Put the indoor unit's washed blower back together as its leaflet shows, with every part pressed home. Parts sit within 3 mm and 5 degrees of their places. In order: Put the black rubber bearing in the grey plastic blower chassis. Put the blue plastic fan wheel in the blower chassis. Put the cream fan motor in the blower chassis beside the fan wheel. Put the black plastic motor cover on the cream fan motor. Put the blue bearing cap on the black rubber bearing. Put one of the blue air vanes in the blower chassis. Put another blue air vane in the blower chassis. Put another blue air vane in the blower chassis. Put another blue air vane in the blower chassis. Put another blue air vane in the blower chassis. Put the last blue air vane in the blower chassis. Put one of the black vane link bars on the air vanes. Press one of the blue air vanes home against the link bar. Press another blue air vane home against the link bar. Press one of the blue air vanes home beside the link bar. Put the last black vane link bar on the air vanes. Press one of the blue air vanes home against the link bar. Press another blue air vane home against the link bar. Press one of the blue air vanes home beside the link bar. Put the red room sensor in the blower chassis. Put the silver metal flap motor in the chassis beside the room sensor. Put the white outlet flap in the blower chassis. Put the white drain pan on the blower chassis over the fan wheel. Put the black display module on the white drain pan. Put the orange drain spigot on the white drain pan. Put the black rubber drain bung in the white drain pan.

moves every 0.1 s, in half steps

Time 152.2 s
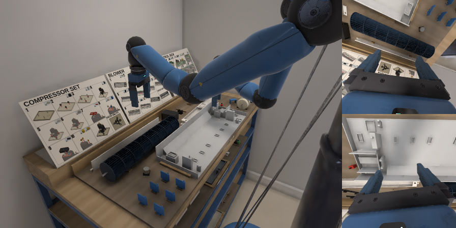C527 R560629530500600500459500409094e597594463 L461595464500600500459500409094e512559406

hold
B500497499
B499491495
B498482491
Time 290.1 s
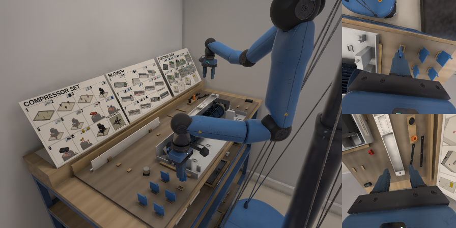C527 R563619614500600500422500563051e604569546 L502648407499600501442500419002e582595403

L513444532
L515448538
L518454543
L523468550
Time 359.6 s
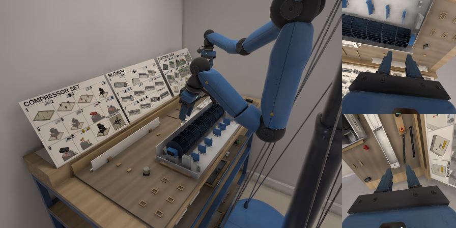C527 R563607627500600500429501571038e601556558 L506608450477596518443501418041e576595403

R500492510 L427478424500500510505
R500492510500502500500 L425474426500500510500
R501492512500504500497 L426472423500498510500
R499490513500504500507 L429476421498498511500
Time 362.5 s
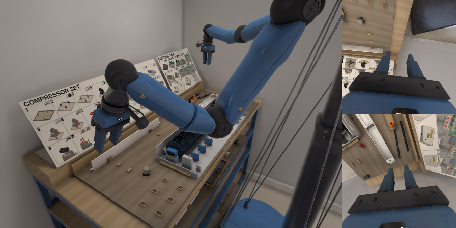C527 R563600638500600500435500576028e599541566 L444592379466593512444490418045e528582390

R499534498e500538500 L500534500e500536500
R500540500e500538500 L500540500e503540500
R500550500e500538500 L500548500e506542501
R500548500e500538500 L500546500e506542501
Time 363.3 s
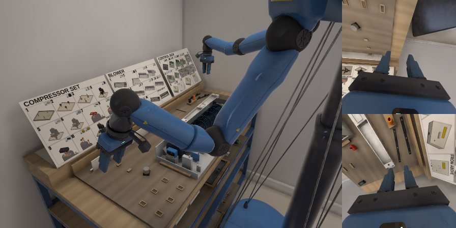C527 R563619637501600500435500576028e599558566 L444611379466593512444490418045e528599391

R501536502e500538500 L500534500e499538498
R500538500e500540500 L500536500e500540500
R500540500e500540500 L500540500e500540500
R500538500e500540500 L500540500e500540500
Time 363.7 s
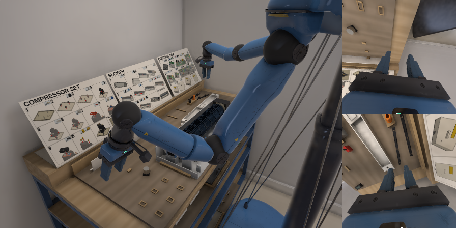C527 R563628637500600500435500576028e599567566 L444620379466593512444490418045e528608391

R500538500e500540500 L500540500e500540500
R502538499e500540500 L500538500e500540500
R502538499e500540500 L502538499e500540500
R500538500e500540500 L502538499e500540500
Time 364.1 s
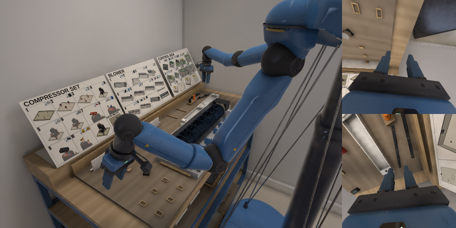C527 R563636637501600500435500576028e599576566 L444628379466593512444490418045e528617391

R500540500e500540500 L500540500e500540500
R500538500e500540500 L500538500e500540500
R500540500e500540500 L500538500e500540500
R500540500e500540500 L500538500e500540500
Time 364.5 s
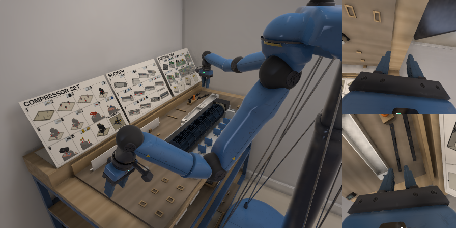C527 R563644637500600500435500576028e599585566 L444636379466593512444490418045e528626391

R500538500e500540500 L500540500e500540500
R500534500e500540500 L500534500e499540498
R500526500e500542500 L500526500e494538499
R502516499 L500516500
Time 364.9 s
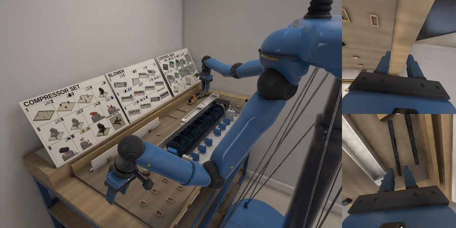C527 R563653638500600500435500576028e599594566 L444645379466593512444490418045e528635390

hold
L502502499
hold
hold
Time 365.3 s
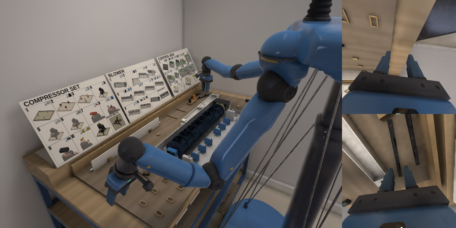C527 R563654637500600500435500576028e599595566 L444646379466593512444490418045e528635390

hold
R500502500500500500503
R500506500
R500508500500502500496
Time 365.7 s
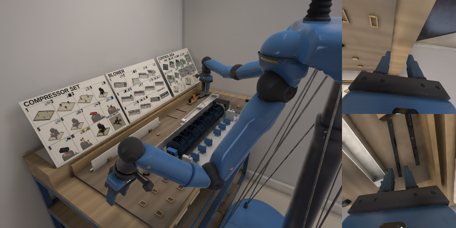C527 R563654637500600500435500576028e599595566 L444646379466593512444490418045e528635390

R500510500
R500512500
R500512500500500500496
R500510500
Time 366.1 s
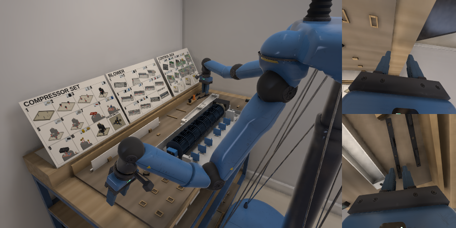C527 R563657637501600500436500577022e599594566 L444646379466593512444490418045e528635390

R500510500500502500500
R501510502
R503512500
R502512499
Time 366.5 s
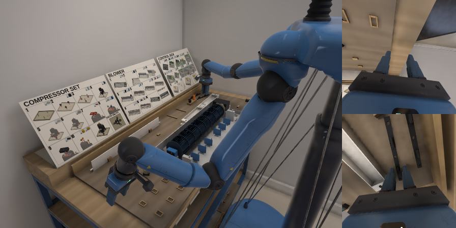C527 R563659638501600500436500577022e599594567 L444646379466593512444490418045e528635390

R502512499500500500503
R500512500
R499510498
R500508497
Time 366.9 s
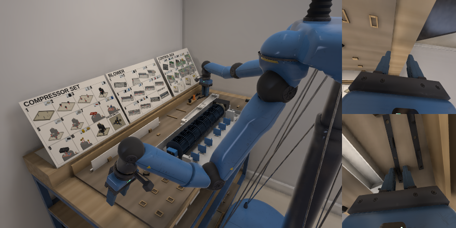C527 R563662637501600500437501577025e599593567 L444646379466593512444490418045e528635390

R502504499500500500495
hold
hold
R500500500501500502505
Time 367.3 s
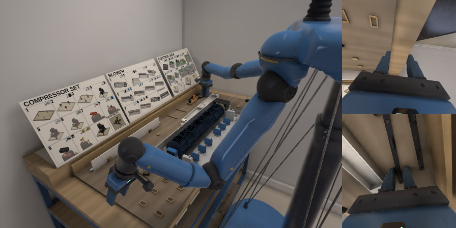C527 R563663637501600500437501577020e599593567 L444646379466593512444490418045e528635390

hold
hold
R500498500
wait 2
R500500500500500500480
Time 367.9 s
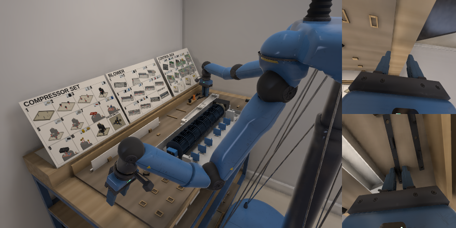C527 R563663637500600500437500577020e599595566 L444646379466593512444490418045e528635390

R502498499
hold
hold
hold
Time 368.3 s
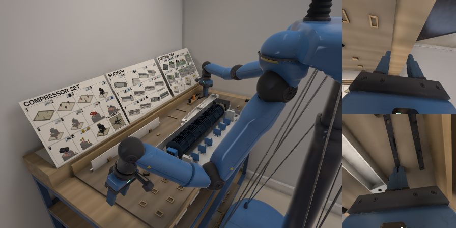C527 R563662637500600500437500577003e599595566 L444646379466593512444490418045e528635390

hold
R500496500 L500496500
R500488500e498490501 L500488500e499492498
R502476499e498476501 L500476500e500478500
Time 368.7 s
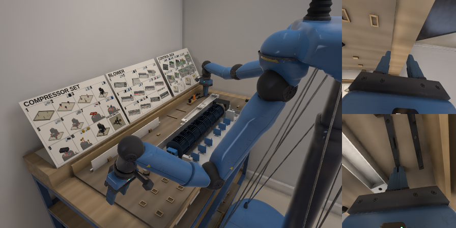C527 R563661637500600500437500577003e599595566 L444644379466593512444490418045e528635390

R502464499e498462501 L502464499e500466500
R502454499e500458500 L502456499e500458500
R502446499500500500500e500456500 L502448499e497454500
R502446499e500456500 L500446500e496454498
